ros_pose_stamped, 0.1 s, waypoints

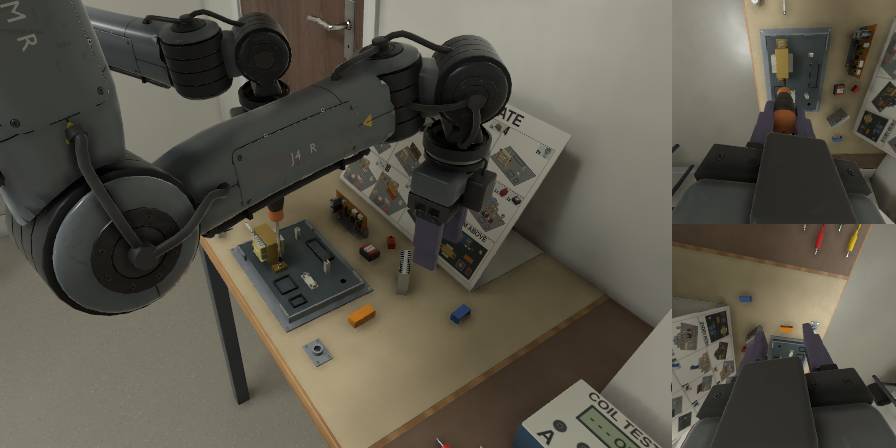R 399 -270 233, 0 0 -100, -94 -33 0, 52. L 309 -2 206, 2 4 -100, 97 -22 1, 28. Base. Camera 47 -577 630, 43 65 -63, 84 -55 0
right_pose: {position: {x: 0.3988, y: -0.2701, z: 0.2332}, orientation: {x: -0.815, y: 0.579, z: 0.001, w: 0.000}}
right_gripper: {position: 0.0517}
left_pose: {position: {x: 0.3091, y: -0.0018, z: 0.2065}, orientation: {x: -0.782, y: -0.623, z: -0.020, w: 0.011}}
left_gripper: {position: 0.0284}
base: {forward: 0.0000, left: 0.0000, turn_left: 0.000}

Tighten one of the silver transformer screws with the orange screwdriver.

right_pose: {position: {x: 0.3986, y: -0.2698, z: 0.2329}, orientation: {x: -0.815, y: 0.579, z: 0.001, w: 0.000}}
left_pose: {position: {x: 0.3097, y: -0.0012, z: 0.2045}, orientation: {x: -0.803, y: -0.595, z: -0.022, w: 0.009}}
left_gripper: {position: 0.0000}
